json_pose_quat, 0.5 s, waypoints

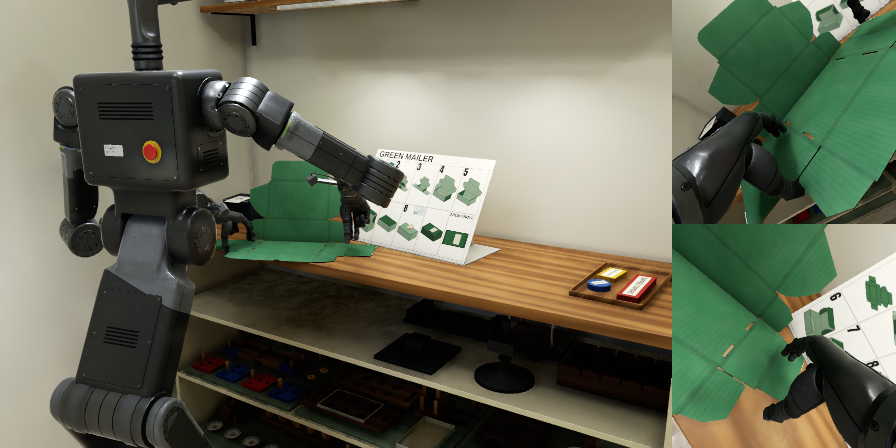R 462 -278 871, -15 -7 -99, 97 18 -16, 83, tips 15 -2 125, 24 96 125, 7 96 126, -10 40 66, -21 39 60. L 412 62 834, 23 -6 -97, -93 28 -23, 83, tips 15 2 124, 24 -96 125, 6 -96 125, -10 -40 66, -21 -39 60. Base. Camera -1189 -927 1367, 89 37 -25, 38 -92 -3
{"right": {"position": [0.462, -0.278, 0.871], "rotation": [0.035, -0.635, -0.769, 0.073], "gripper": 0.083, "thumb": [0.015, -0.002, 0.125], "index": [0.024, 0.096, 0.125], "middle": [0.007, 0.096, 0.126], "ring": [-0.010, 0.040, 0.066], "little": [-0.021, 0.039, 0.060]}, "left": {"position": [0.412, 0.062, 0.834], "rotation": [0.072, -0.593, 0.796, -0.094], "gripper": 0.083, "thumb": [0.015, 0.002, 0.124], "index": [0.024, -0.096, 0.125], "middle": [0.006, -0.096, 0.125], "ring": [-0.010, -0.040, 0.066], "little": [-0.021, -0.039, 0.060]}, "base": [0.000, 0.000, 0.000]}

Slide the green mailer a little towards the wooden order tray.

{"right": {"position": [0.512, -0.264, 0.859], "rotation": [0.032, -0.640, -0.764, 0.073], "little": [-0.022, 0.039, 0.059]}, "left": {"position": [0.413, 0.062, 0.834], "index": [0.024, -0.097, 0.125], "middle": [0.006, -0.097, 0.125]}}
